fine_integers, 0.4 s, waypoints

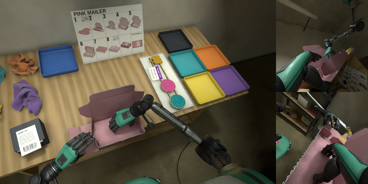R 453 -30 817, 1 1 -100, -1 100 1, 74, tips 15 2 124, 21 90 125, 4 91 125, -12 91 122, -28 93 108. L 410 151 838, 36 -79 -50, -20 45 -87, 96, tips 15 12 123, 21 -106 124, 4 -106 125, -13 -107 122, -28 -103 103. Base. Camera 182 103 1654, 45 -29 -84, -35 -93 13
45315,-3008,81685,-134,31363,189,7367,1478,210,12412,2120,9042,12515,366,9112,12512,-1206,9105,12151,-2777,9272,10783,40997,15075,83836,-5351,24851,-14408,9600,1495,1232,12294,2087,-10554,12421,402,-10616,12506,-1289,-10718,12180,-2779,-10338,10277,0,0,0

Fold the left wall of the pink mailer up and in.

45328,-3044,80959,-125,31422,262,5840,1400,1064,12482,2125,9059,12514,397,8974,12597,-1203,9120,12151,-2763,9230,10804,41055,14088,85194,-5343,24955,-14454,9600,1526,1162,12336,2132,-10530,12433,411,-10610,12483,-1299,-10670,12165,-2802,-10457,10173,-3,-4,-1
